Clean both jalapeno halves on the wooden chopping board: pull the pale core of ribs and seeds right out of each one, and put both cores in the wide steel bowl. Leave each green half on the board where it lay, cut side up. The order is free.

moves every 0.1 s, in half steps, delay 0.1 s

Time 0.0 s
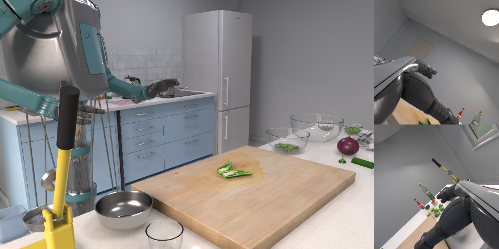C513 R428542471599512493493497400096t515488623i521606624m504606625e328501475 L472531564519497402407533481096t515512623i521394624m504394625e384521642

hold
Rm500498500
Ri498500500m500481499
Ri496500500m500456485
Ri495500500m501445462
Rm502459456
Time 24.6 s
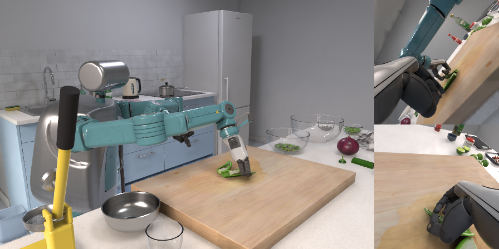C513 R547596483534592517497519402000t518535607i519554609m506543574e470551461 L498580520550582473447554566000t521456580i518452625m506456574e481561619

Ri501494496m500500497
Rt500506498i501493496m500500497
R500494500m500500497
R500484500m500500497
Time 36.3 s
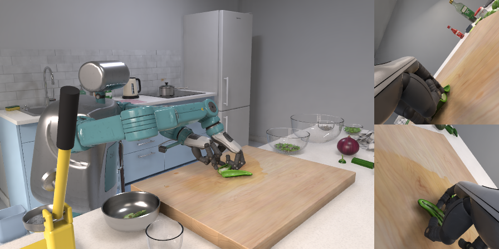C513 R533597498489599505589512456011t517528606i519564608m507544569e464545453 L521590486553582479442553562000t521456580i518452625m506456574e476566585

Rt501510496m500500497
Rm500500497 L501500498
L503506499
Ri502488494m500501498 L504512498
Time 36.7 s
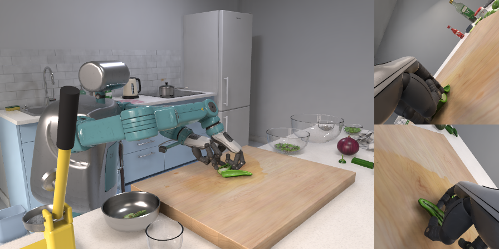C513 R533597498489599505589512456011t518529606i518565608m507544565e464545453 L521590486553582479442553562000t521456580i518452625m506456574e476566585

L506516499
L506516499
L508512503
L510506507
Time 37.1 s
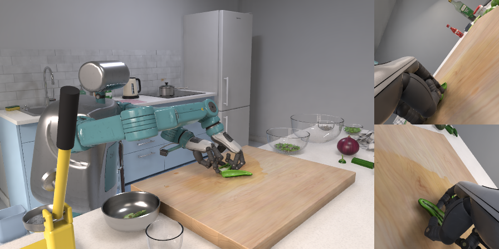C513 R533597498489599505589512456011t518529606i518565608m507545563e464545453 L522594486553582479442553562000t521456580i518452625m506456574e476567585

L511502512
L511502512
L513502513
L516502515i499499500
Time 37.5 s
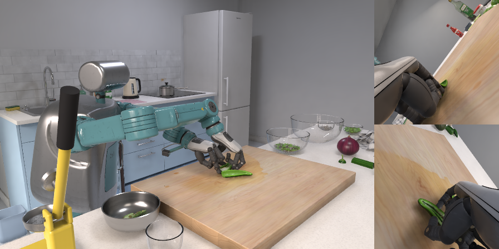C513 R533597498490599505589512457011t518529606i518565608m507545563e464545453 L523594487553582478443553562000t521456580i518453624m506456574e476568586

L519502519e505494515
L520502520
L520500518i499497501
L515498514
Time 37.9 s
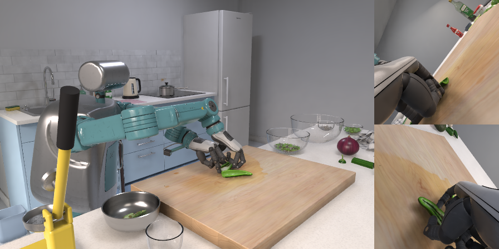C513 R533597499490599506590512457011t520529606i518565608m507545563e464545453 L524595489552582478443553562000t521456580i518455623m506456574e477568588

L503486507
Rt498506498i501490496 L487474501i498495502
Rt499502500i500497499 L463468521
Rt500499500i500501500 L440472545
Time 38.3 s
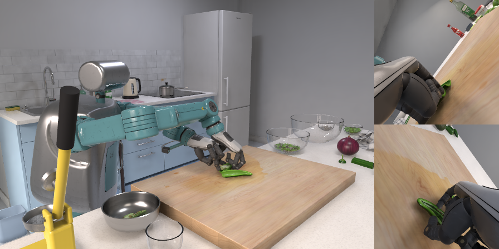C513 R533597498489599505589512457011t519529606i518565608m507545563e464545453 L522591489553582479442553562000t521456580i517451625m506456574e477566588

Rt501498500i500501500 L430478564i500501500e517484561
R500498500503500499500t501498500i501501499 L429482576e516482567
R502492501507500497500t500497500i500502499 L439480587e513484575
R504486505513498494500 L450476592i500501500e508484579
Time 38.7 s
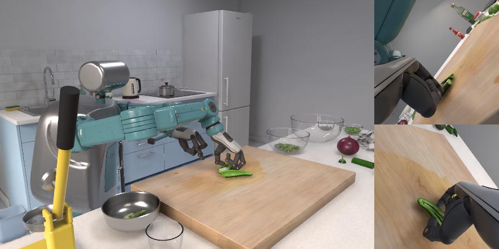C513 R533597498490599507589512457015t519526606i518567608m507545563e464546452 L506586506553582478442554562000t521456580i517451625m506456574e481563604

R505486508522498493500t500498499i500502500 L457476589e503484576
R504490505525498490500t499501500i499500500m500499504 L462478580e499482568
R504498505529496488500m500499507 L470482564
R504502505532496487500t498502501i499499500m500499510 L479488544
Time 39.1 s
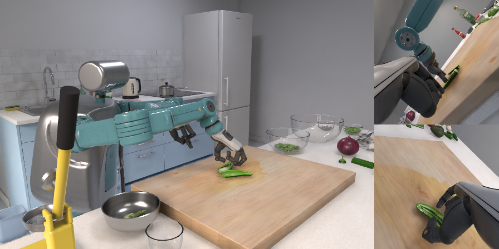C513 R534594500496597522591513460016t519525606i518569608m507544566e461547448 L499581522554582478443554562000t521456580i517453624m506456574e482560616

R504502505532496487500t499502500i500497499 L490494522
R504502505528496490500t499501500i500499500
R502502504520498491500t499501499i500498499e483512479 L499500502
R502502504514498493500t499500500i500501500
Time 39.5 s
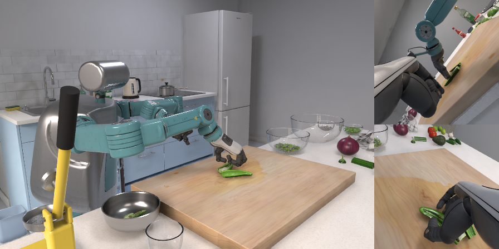C513 R535595502503591542593513466013t517527606i517567608m507544574e456553441 L497580526553582479442553562000t521456580i517453624m506456574e481560621

hold
R500500500503500499500t500499501
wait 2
Rt500497500i499503500
Rt500495500i499505500
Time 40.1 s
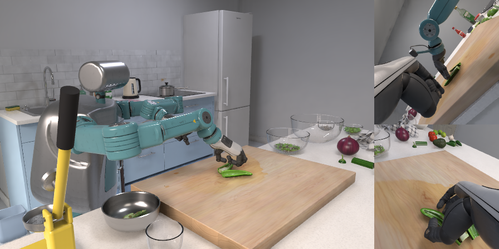C513 R535595502505588547593512467014t517527607i517568607m507544574e454553439 L497580526553582479442553562000t521456580i517453624m506456574e481560621

hold
hold
hold
R500500500493500503500
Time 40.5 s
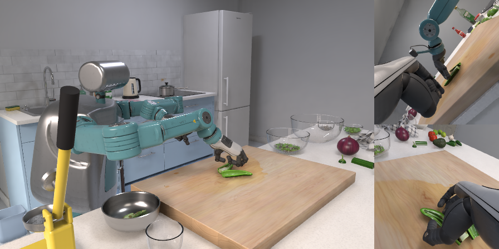C513 R535595502505588547593512466021t517522607i517572607m507544574e454553439 L497580526553582479442553562000t521456580i517453624m506456574e481560621

R499500497487502506500
R498498496480502509500
R498498496475502510500
R498500496471504512500
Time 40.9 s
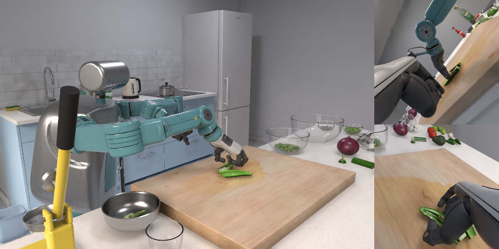C513 R535595501502592539593513465021t517522607i517572607m507544574e456551441 L497580526553582479442553562000t521456580i517453624m506456574e481560621

R498498496471504512500 L502500497
R498498496471504512500 L510504480501502498500
R498498496474502511500 L521510461504504498500
R499502497477502509500 L531516441504504498500
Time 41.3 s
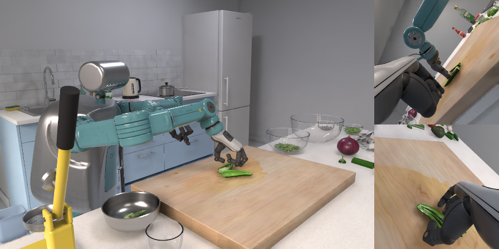C513 R534595499494598519590513459021t517522607i517572607m507544574e462547449 L498581524553582479443553562000t521456580i517453624m506456574e481560620

R499506497482502505500e512484525 L538518427504506498500e501504443
R499510497491502503500 L542522420505506496500e498502437
R498516499496500502500t500503499i500497500 L545522417505506496500e494506432
Rt500505499i500495500 L550522416504506498500e491510430
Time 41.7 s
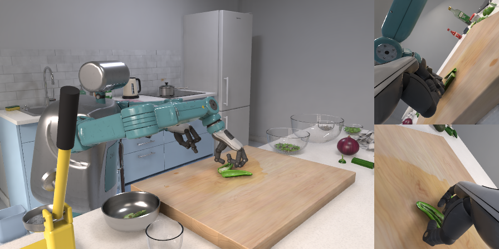C513 R533596498489599506589512456021t517522607i517572607m507544574e464544454 L506585510554582480446552566000t521456580i517453624m506456574e481561608

Rt500505500 L551520421501504498500e488512430
Ri500495500 L548516433
R500500500i500495500 L545512446
Rt500499500i500499500 L536508459
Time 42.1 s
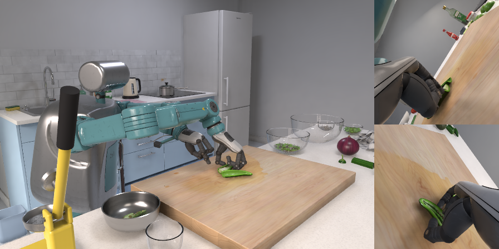C513 R533597498489599506589513457014t517526606i517567608m507544574e465545454 L516589493554582481448551569000t521456580i517453624m506456574e479563593

Rt500501499i500497499m500500499 L524506470
Rt500506497i501494497m500500497 L513504484
Rt501509496i502491495
Rt501508497m500500497
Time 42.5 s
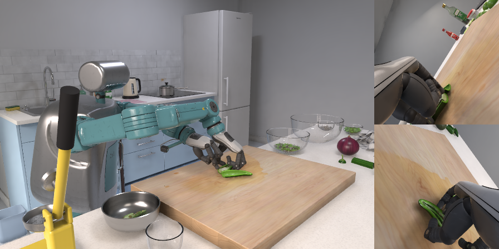C513 R533598498489599506589513457013t517527606i518565607m507544573e465545454 L522590486554582481448551569000t521456580i517453624m506456574e476564586

Rt501510497i502489496m500500497
Rm500500497
Rm500500497
Rm500500497
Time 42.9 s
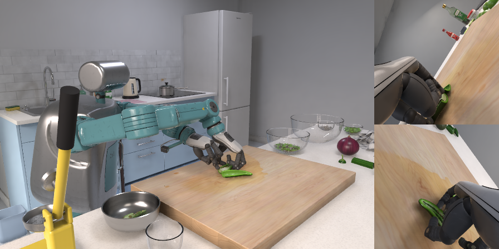C513 R533598498489599506589513457011t517528606i518565608m507544569e465545454 L522590486555581480448551569000t521456580i517453624m506456574e476564586

L501506498
Rm500500497 L504512498
L504516498
L504514501
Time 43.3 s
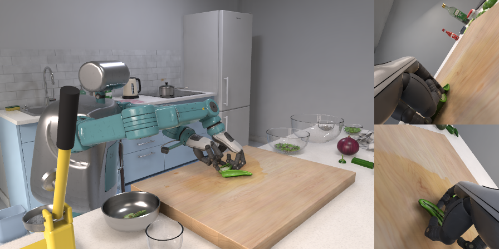C513 R533597498489599506589513457011t517529606i518565608m507544566e465545454 L522592486555581480448551569000t521456580i517453624m506456574e476565586

Rm500501498 L507510504503500499500
L511508509
L512504510500500500500
L511502512
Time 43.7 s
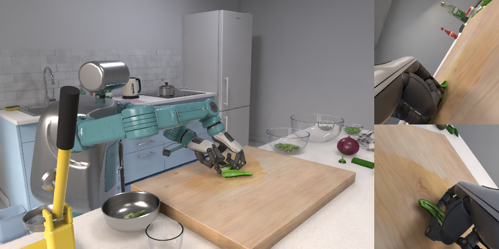C513 R533597498489599506589513457011t517529606i518565608m507545563e465545454 L524594487555582481448551569000t521456580i517453624m506456574e476566586

L511502512
L511502512
L511502512
L511502512i500498501e503494509
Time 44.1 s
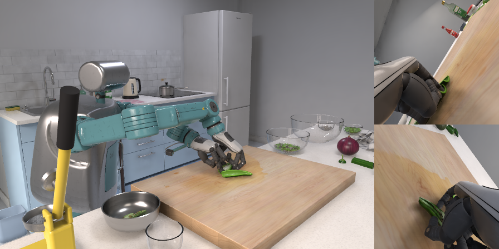C513 R533597498489599506589513457011t517529606i518565608m507545563e465545454 L526594490555582481448551569000t521456580i517453624m506456574e477567588

hold
hold
hold
L487488491
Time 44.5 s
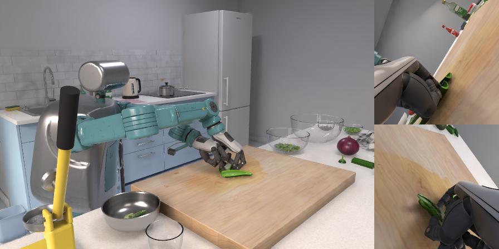C513 R533597498489599506589513457011t517529606i518565608m507545563e465545454 L527594491555581481448551569000t521456580i517452625m506456574e478566590

L470476488
R500500500 L450472508i500501500
L436476540
L431478565e517484566
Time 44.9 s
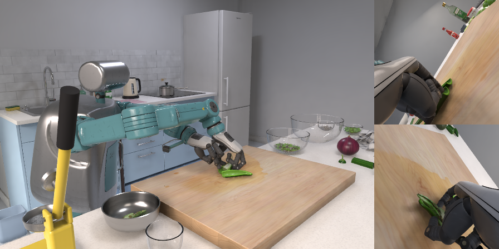C513 R533598498489599506589513457011t517529606i518565608m507545563e465545454 L521591491555581481448551569000t521456580i517451625m506456574e478564591

L431482577e514482574
L437480586e511482579
L447476592e506480583
L456476590
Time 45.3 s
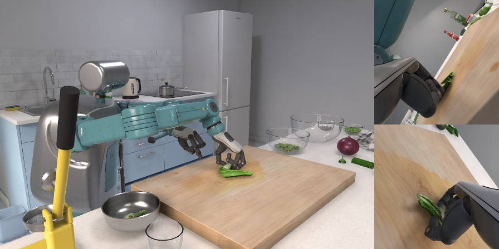C513 R533598498489599506589513457011t517529606i518565608m507545563e465545454 L507586506555581480449551569000t521456580i518453624m506456574e481561606

L462478580
L470482561
L479488544
L489494524
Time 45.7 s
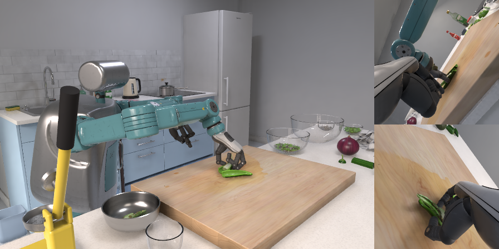C513 R533598498489599506589513457011t517529606i518565608m507545563e465545454 L498581524555581480449551569000t521456580i518453624m506456574e481558622

Rt501508498i502489494
hold
hold
Rt501504498i501494497
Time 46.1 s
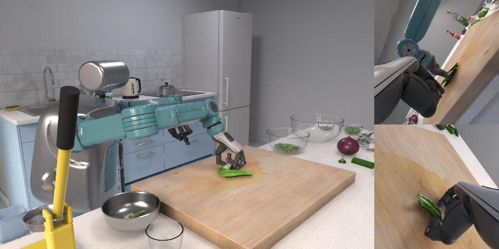C513 R533598498489599506589513457011t518529606i518565608m507545563e465545454 L497581526555581481448551569000t521456580i518453624m506456574e481558623

Rt500500499i500500501 L500500500
Rt500499500i500501500
Rt499498500i500502500
Rt499497500i500502499
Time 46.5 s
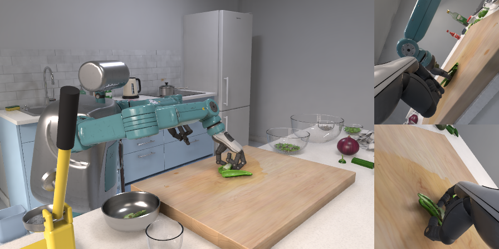C513 R533597498489599506589513457013t518528606i518567609m507545563e465545454 L497581527555582481448551569000t521456580i518453624m506456574e481558623

Rt499497501i499502500
Rt499497500i499502500
Rt500498500
Rt500500499m500499504
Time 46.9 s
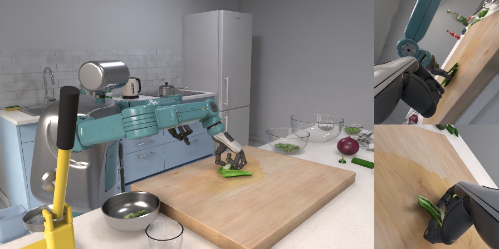C513 R533598498489599506589513457017t517525607i517569608m507545563e465545454 L497581526555582481448551569000t521456580i518453624m506456574e481558623

Rt500501500m500498507
R501496503504500498500m500498507
R502486504510498495500m500500506
R502482504517498492500i500500499m499501505
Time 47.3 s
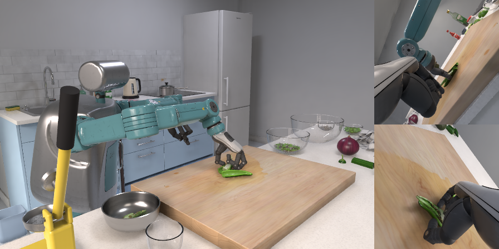C513 R533597499489599507589513457017t517525606i517569608m507543569e464545454 L497581526555582481448551569000t521456580i518453624m506456574e481558623

R502486504523496491500
R503494507528496490500m500500502
R505500508532496487500i500499500
R503504507532494487500t500501500
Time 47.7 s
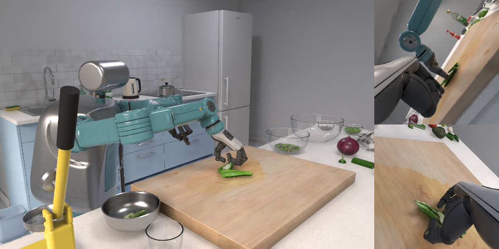C513 R534594501496597522591513461017t517525606i517569607m506544574e461547448 L497581527555582481448551569000t521456580i518453624m506456574e481558623

R502502504529494488500t500503499i500497499m500500498
R502502504525496490500t500501500i500499500m499500500
R502502504519498493500m500500501
R501502503510498495500t500499501i500501501
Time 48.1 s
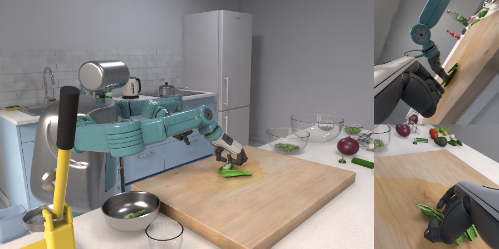C513 R535595502503591542594512467014t517527606i517567607m506543573e456553441 L497581526555582481448551569000t521456580i518453624m506456574e481558623

hold
hold
Rt500503500i500497500
Rt501505500i501495500
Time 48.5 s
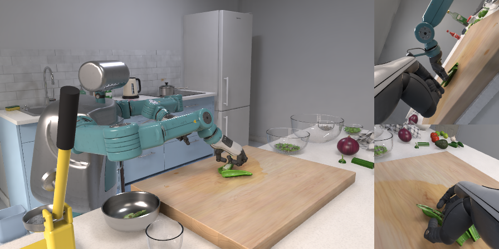C513 R535595503505588547594512469015t517526607i517568608m506543575e455554439 L497581526555582481448551569000t521456580i518453624m506456574e481558623

Ri501495500
Ri501495500
Ri500495500
Rt500501500i500495500
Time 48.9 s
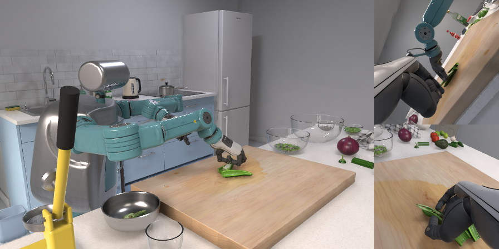C513 R535595503504588546594512469007t518531607i518562608m506543575e455554439 L497581526555582481448551569000t521456580i518453624m506456574e481558623

Rt500502500i500495500
Rt500504500i501495500
Rt500504500i501495500
Rt500504500i501495500
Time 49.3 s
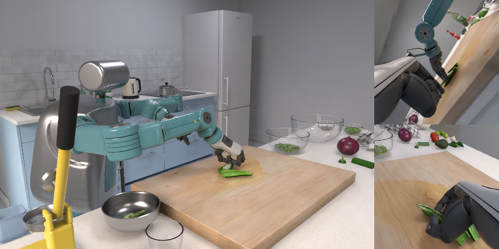C513 R535595503504588546594512469001t518533607i519556608m506543575e455554439 L497581526555582481448551569000t521456580i518453624m506456574e481558623

Rt500500499i500499499
Rt500502497i500497497m500500498
Rt501505496i501495496m500500497
Rm500500497
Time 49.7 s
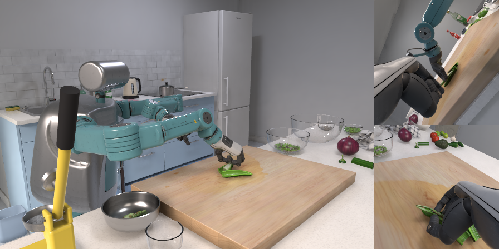C513 R535595503504588546594512469000t518534606i519555608m507543574e455554439 L497581526555582481448551569000t521456580i518453624m506456574e481558623

Rt501505498i501494498m500500497
Rt500505498m500500497
R500498500m500500497
R500492500502500501500i501495497m500500497
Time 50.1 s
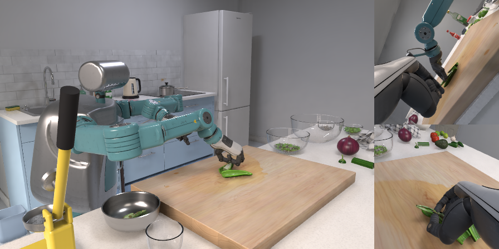C513 R535595503504588546594512469000t518535606i519554608m507543570e455554439 L497581526555582481448551569000t521456580i518453624m506456574e481558623

R500484500
R500478500m500500497
R502472501
R502472501m500500497
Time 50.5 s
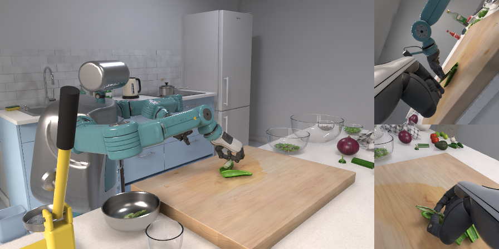C513 R535590503504588547594512469000t518535606i519554608m507544566e455553440 L497581526555582481448551569000t521456580i518453624m506456574e481558623

R499476502
R500484500
Rt501505498m500501498
R500500500
